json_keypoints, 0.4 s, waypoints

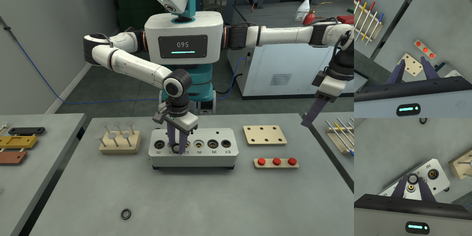R 504 -8 156, 8 -7 -99, -63 -77 0, 40. L 418 445 228, 0 0 -100, 78 -63 0, 55. Base. Camera 861 58 664, -70 -11 -71, -9 99 -7
{"right": {"points": [494.0, 0.4, 275.1, 522.8, 15.4, 155.6, 484.5, -31.2, 155.8]}, "left": {"points": [417.9, 445.2, 347.6, 447.0, 421.7, 227.5, 388.4, 469.1, 227.7]}, "base": [0.0, 0.0, 0.000]}

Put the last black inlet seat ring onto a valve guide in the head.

{"right": {"points": [458.9, 73.5, 271.6, 485.8, 83.1, 152.4, 450.7, 46.8, 152.2]}, "left": {"points": [417.6, 444.9, 347.9, 446.9, 421.5, 227.8, 388.3, 468.9, 227.9]}}
